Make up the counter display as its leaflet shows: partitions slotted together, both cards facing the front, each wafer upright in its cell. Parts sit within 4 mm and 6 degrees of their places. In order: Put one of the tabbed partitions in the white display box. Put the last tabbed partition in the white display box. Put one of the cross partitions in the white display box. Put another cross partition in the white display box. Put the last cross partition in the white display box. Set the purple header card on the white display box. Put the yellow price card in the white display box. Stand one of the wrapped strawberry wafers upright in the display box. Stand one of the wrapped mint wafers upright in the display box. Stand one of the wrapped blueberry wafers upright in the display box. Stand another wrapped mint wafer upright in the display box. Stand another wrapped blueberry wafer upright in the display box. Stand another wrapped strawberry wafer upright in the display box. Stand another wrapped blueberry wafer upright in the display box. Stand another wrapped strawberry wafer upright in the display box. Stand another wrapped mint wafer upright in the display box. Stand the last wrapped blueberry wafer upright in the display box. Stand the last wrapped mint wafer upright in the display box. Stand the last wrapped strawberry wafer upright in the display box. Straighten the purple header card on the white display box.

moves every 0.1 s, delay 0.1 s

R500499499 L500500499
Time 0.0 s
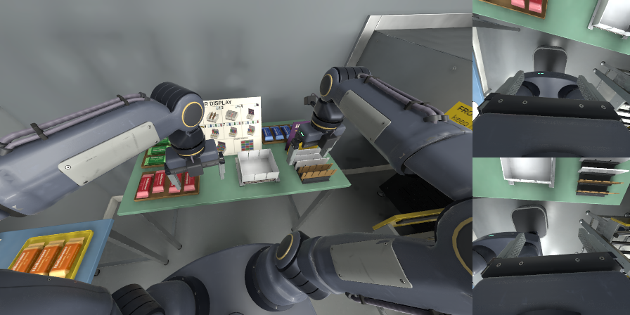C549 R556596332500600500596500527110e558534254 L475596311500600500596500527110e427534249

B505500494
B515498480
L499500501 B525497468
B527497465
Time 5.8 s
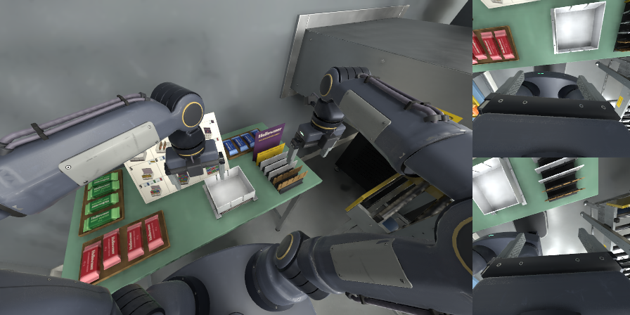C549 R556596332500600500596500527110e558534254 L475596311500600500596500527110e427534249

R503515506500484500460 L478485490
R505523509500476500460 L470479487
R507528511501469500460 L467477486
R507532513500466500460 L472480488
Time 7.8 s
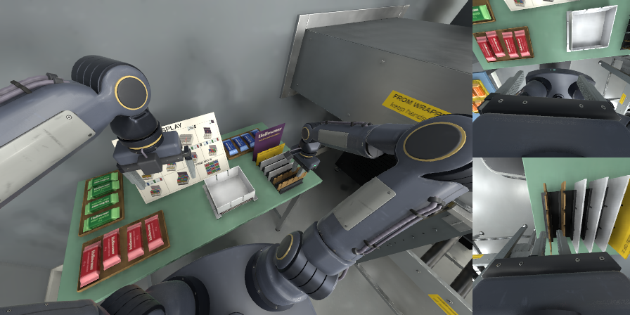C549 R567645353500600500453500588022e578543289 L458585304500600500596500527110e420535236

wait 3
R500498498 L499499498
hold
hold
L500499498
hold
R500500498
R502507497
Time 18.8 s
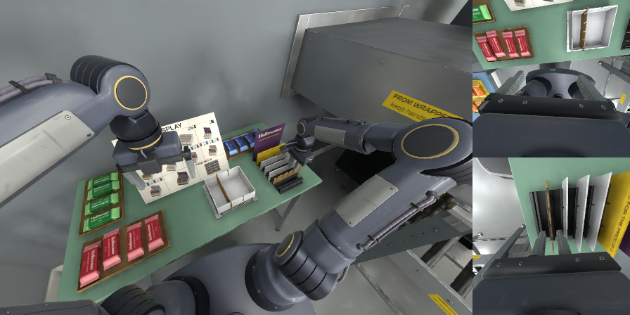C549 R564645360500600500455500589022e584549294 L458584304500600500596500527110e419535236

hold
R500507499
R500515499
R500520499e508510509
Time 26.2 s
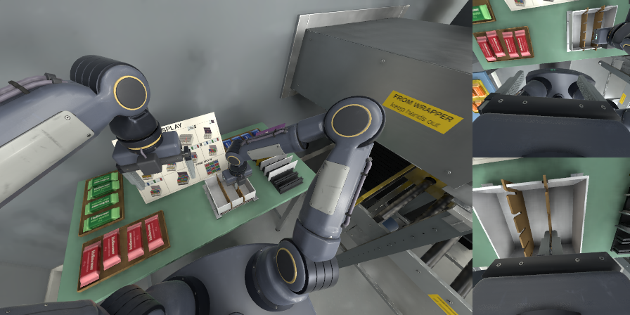C549 R500655342499600504589500545002e559550315 L458584304500600500596500527110e420535236

Re502503504
hold
R500500499
hold
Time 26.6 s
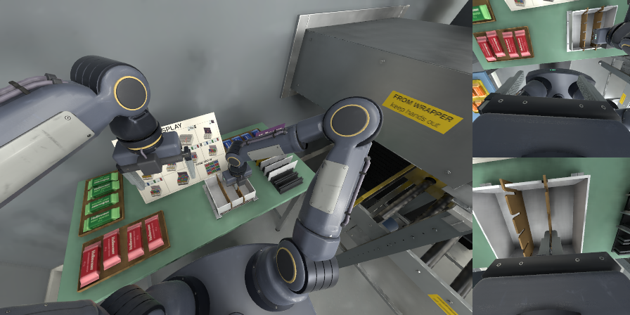C549 R500656342499600504589500545002e559551316 L458585304500600500596500527110e420535236

hold
R501499499500500500520
hold
hold
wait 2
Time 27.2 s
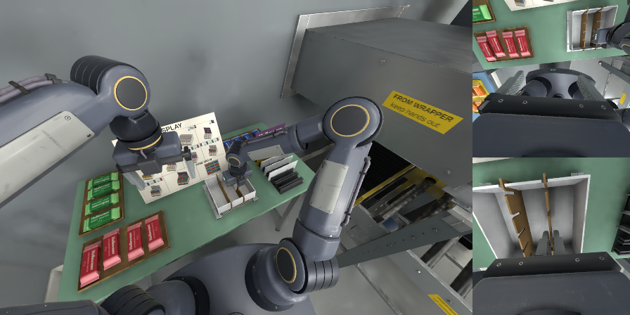C549 R501656342499600503589500545016e559551316 L458585304500600500596500527110e420535236

hold
R500495499
R500487499
R500482499
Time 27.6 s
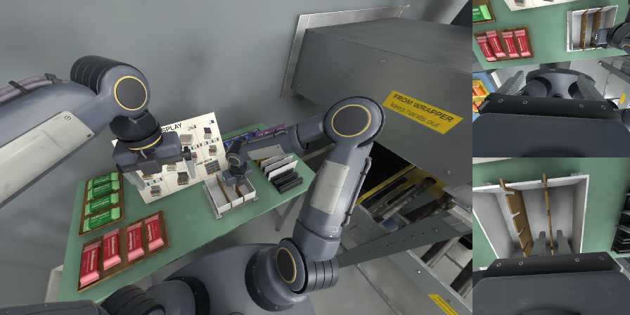C549 R501655341499600503589499545022e559550315 L458585304500600500596500527110e420535236

R500481499
R503483501500497500500
R509487504500492500500
R518492507500485500500
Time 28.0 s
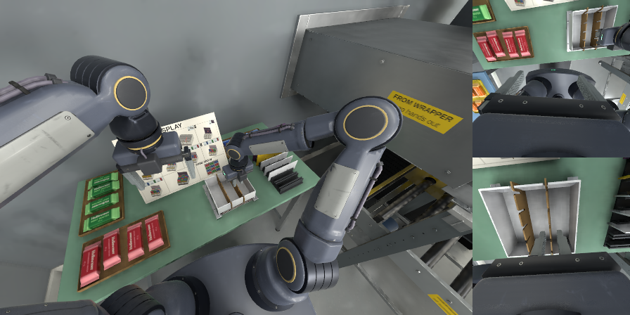C549 R502647342499600504588499548022e562548311 L458585304500600500596500527110e420535236

R528493511499478499500
R535493514499472498500
R539493516499467498500
R540495516499467499500
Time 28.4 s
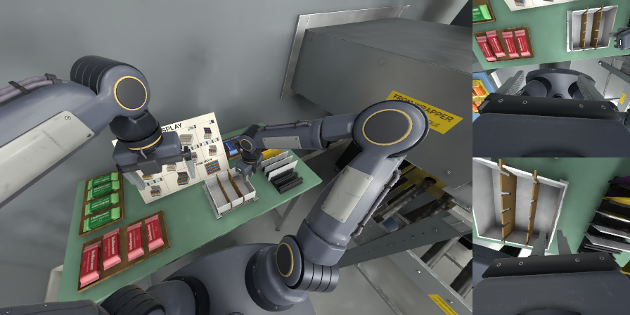C549 R512645347499600502569499572022e569547306 L458585304500600500596500527110e420535236

R541496517499466499500
R542498517499466499500e519506494
R542499518499466499500
R545501520500465499500
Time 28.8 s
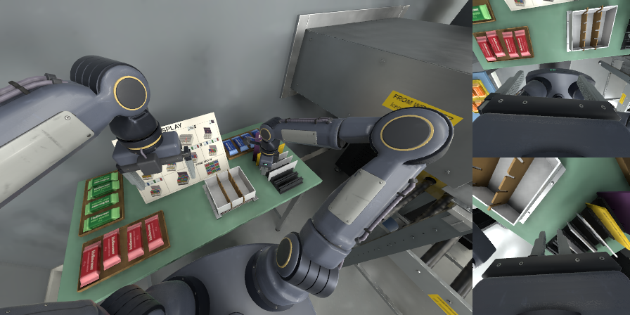C549 R530643354500600500526500597022e577548302 L458585304500600500596500527110e420535236

R547503522500465500500
R545503521500469500500
R540502518501474500500
R529502513501480500500
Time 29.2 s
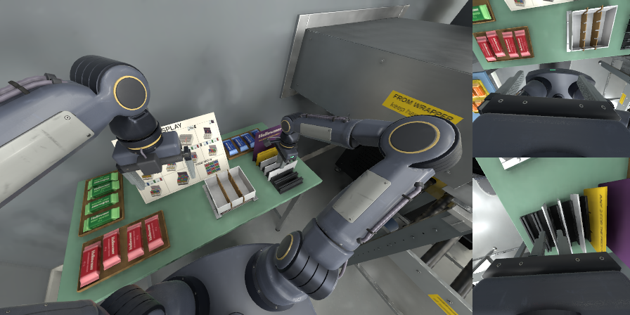C549 R553644365500600499471501596022e584552302 L458584304500600500596500527110e419535236

R519501508501487500500
R509500504501493500500
R503499501
hold
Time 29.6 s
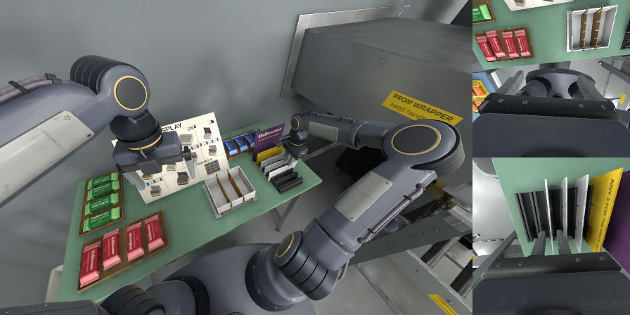C549 R560645369499600500455500589022e587555302 L458584304500600500596500527110e419535236

hold
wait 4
R498499499
hold
hold
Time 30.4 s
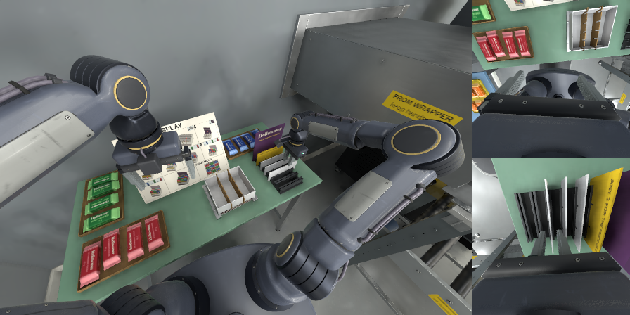C549 R560645369499600500455499589022e587555302 L458584304500600500596500527110e419535236

hold
R500507498e504506504
R500515498
R500519499500500499500
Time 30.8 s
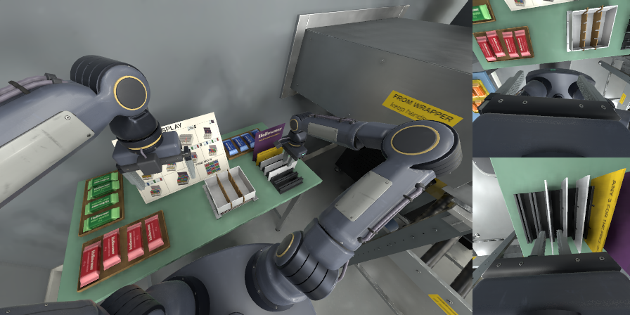C549 R560647368499600500455500589022e588556303 L458584304500600500596500527110e419535236

R499519499
R499517499
R499512499500500500500
hold
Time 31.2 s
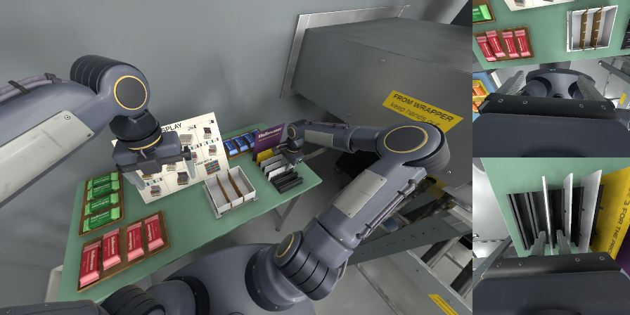C549 R560655368500600500455500589022e589559306 L458584304500600500596500527110e419535236

R500501499
hold
R500499499500500500478
R499499499
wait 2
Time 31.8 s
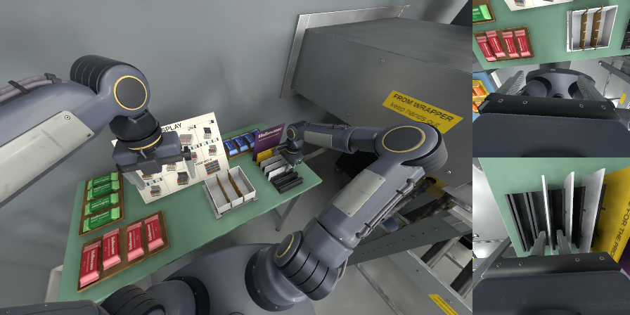C549 R560656368500600499455501589022e590560307 L458584304500600500596500527110e419535236

hold
hold
hold
hold
R500493500
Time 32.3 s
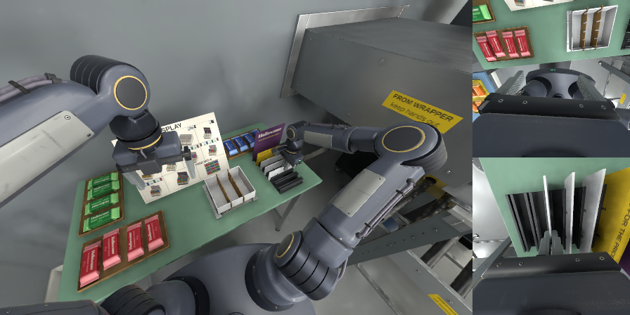C549 R560657368500600499455501589002e589560307 L458584304500600500596500527110e419535236

R500483500
R499473499
R499466499
R496463497
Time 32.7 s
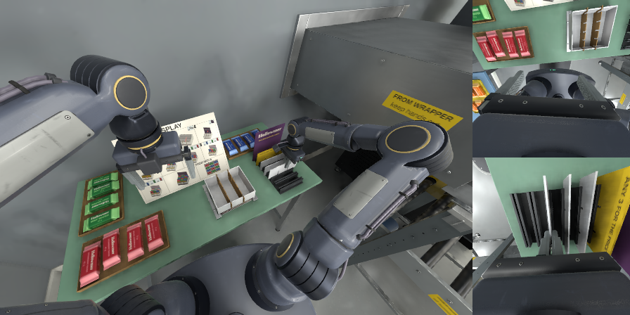C549 R560650368500600499455501589002e588557304 L458584304500600500596500527110e419535236

R492464494
R482473489
R469483483
R461493478e492493496
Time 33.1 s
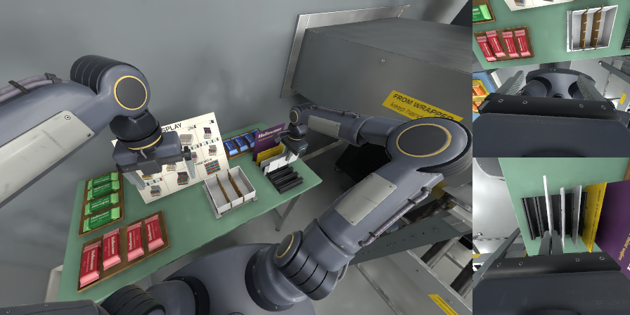C549 R555636366500600500455500589002e584551298 L458584304500600500596500527110e419535236

R458499476e493495499
R458502475e492496502
R456502475e491497505
R456502475e491499508
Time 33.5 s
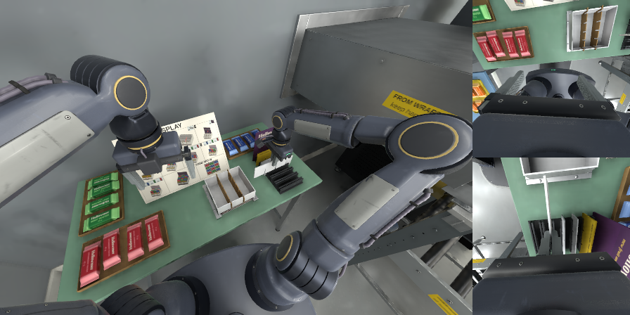C549 R538635357501600500455500589002e581548298 L458584304500600500596500527110e419535236

R457502475
R456502475
R457502475
R459502476
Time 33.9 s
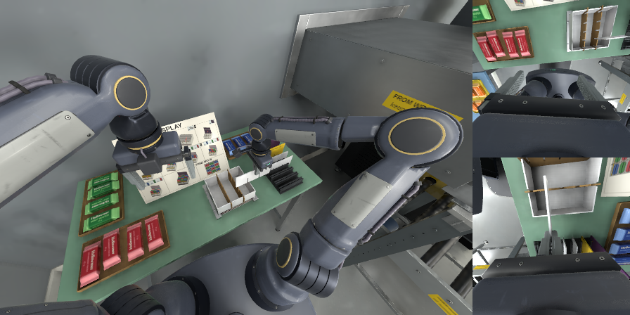C549 R518636346501600500455500589002e576548302 L458584304500600500596500527110e420535236

R462502477
R469502482
R479501488
R488500493
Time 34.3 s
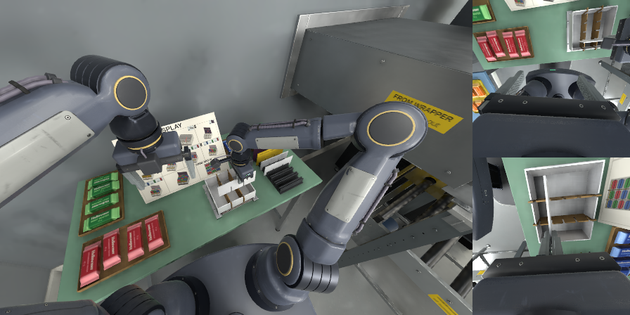C549 R502637337501600500455501589002e569549309 L458584304500600500596500527110e420535236

R496499497
hold
R500499499
hold
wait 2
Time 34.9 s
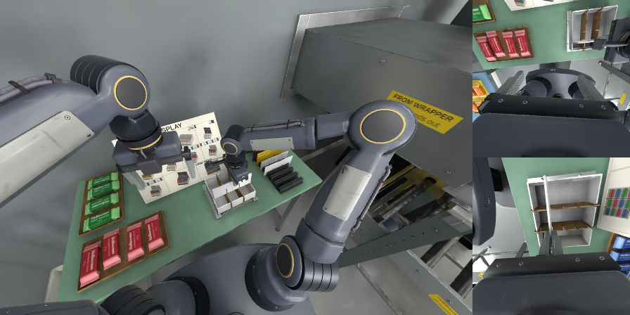C549 R499637335500600499455501589002e567549311 L458584304500600500596500527110e420535236

hold
hold
R501500499
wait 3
R500504499501501500500
R500508499
R499510498
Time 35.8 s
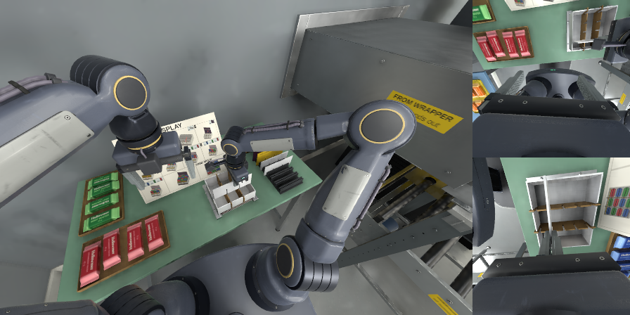C549 R499639335500600500455500589002e567549311 L458584304500600500596500527110e420535236

R500511498
R500515499e500507510
R500518500e499509512
R500519499e497508512
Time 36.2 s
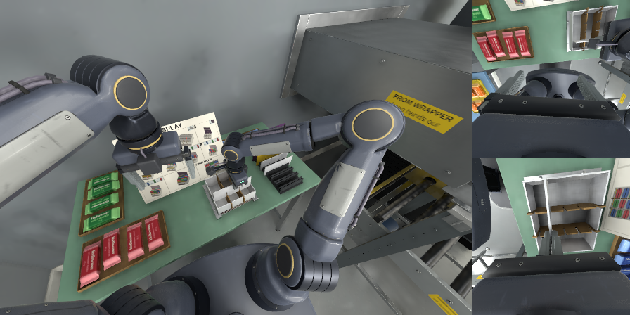C549 R499645335500600500455500590002e566551314 L458584304500600500596500527110e420535236

R501520499
R501519499
R500517499
R500514499
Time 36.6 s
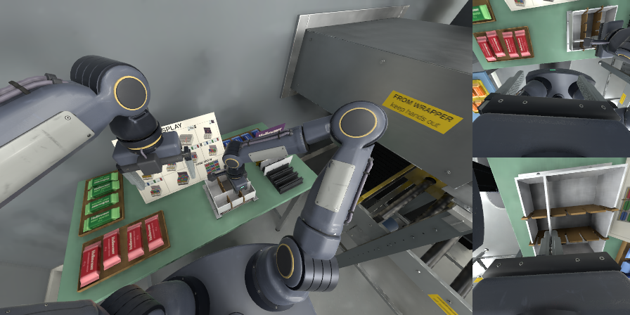C549 R499653335500600500455500590002e565555319 L458585304500600500596500527110e420535236

R501509499
hold
R500500499
hold
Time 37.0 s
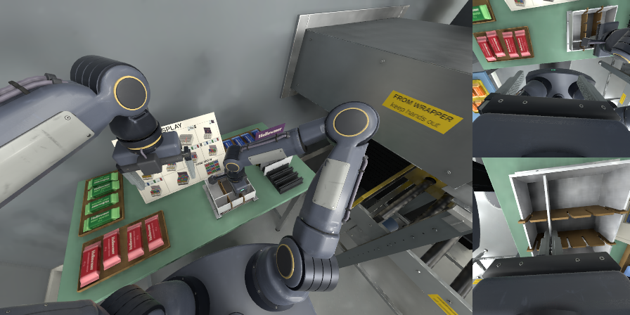C549 R499657335500600500455500590002e564556321 L458585304500600500596500527110e420535236

hold
R500499500500500500520
hold
hold
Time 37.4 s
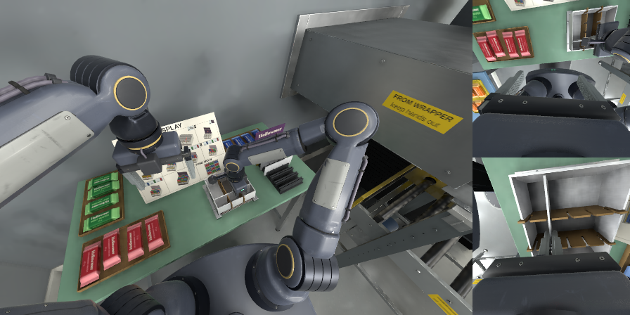C549 R499657335500600500455500590003e564557321 L458585304500600500596500527110e420535236

hold
hold
hold
R500495499
R500487499
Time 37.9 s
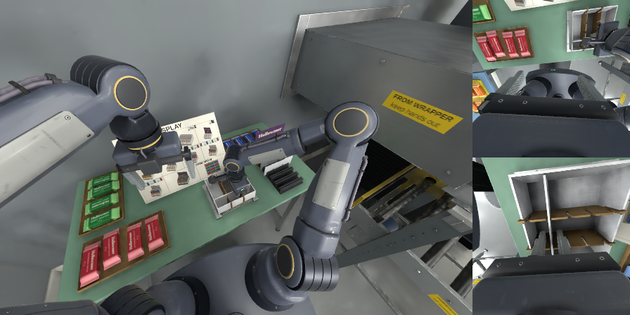C549 R499657335500600500455500590022e564557321 L458585304500600500596500527110e420535236

R500480499
R500479499
R504481502
R512487508
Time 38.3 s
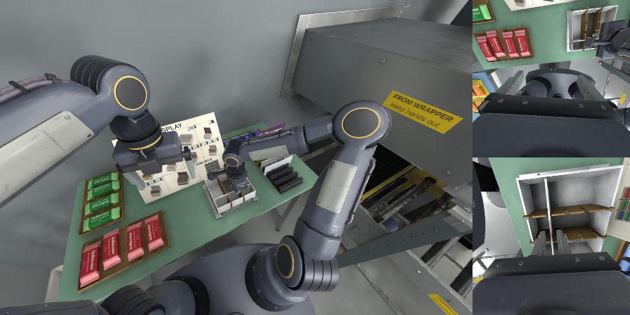C549 R499650335500600500455500590022e565553317 L458585304500600500596500527110e420535236

R524490517
R536491526
R545491533e524500484
R550493537e523502487
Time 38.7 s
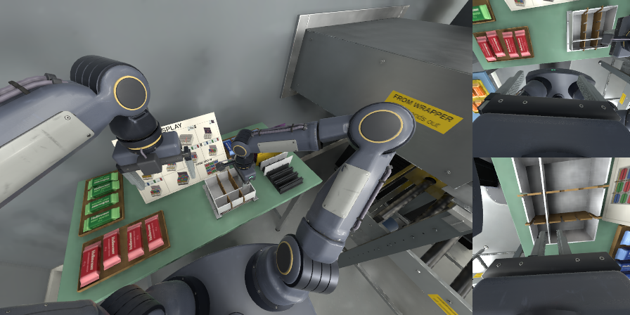C549 R506645341500600500455500589022e572551311 L458585304500600500596500527110e420535236

R551496537501499500500e520504491
R551500537
R552503536500500499500
R551503535
